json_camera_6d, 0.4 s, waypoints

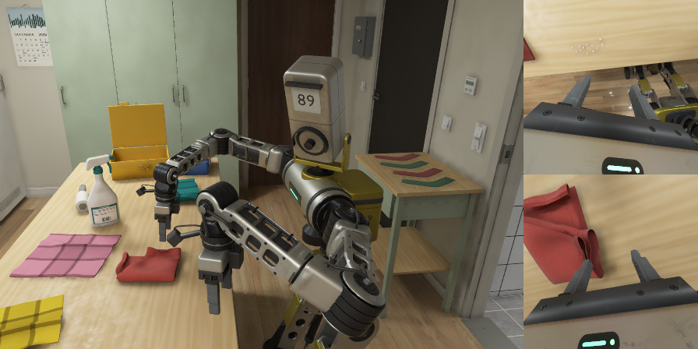R -321 190 1318, -10 93 36, -2 -37 93, 70. L -82 242 799, -1 93 37, 21 -36 91, 70. Base. Camera 746, 1 -93 -37
{"right": {"position": [-0.321, 0.190, 1.318], "rotation": [-0.995, -0.083, -0.056, -0.022, -0.369, 0.929], "gripper": 0.070}, "left": {"position": [-0.082, 0.242, 0.799], "rotation": [-0.978, -0.085, 0.188, 0.206, -0.359, 0.910], "gripper": 0.070}, "base": [0.000, 0.000, 0.000]}

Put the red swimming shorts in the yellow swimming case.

{"right": {"position": [-0.325, 0.143, 1.246], "rotation": [-0.995, -0.080, -0.056, -0.021, -0.381, 0.924], "gripper": 0.070}, "left": {"position": [-0.082, 0.242, 0.799], "rotation": [-0.978, -0.085, 0.188, 0.206, -0.359, 0.910], "gripper": 0.070}, "base": [0.000, 0.000, 0.000]}
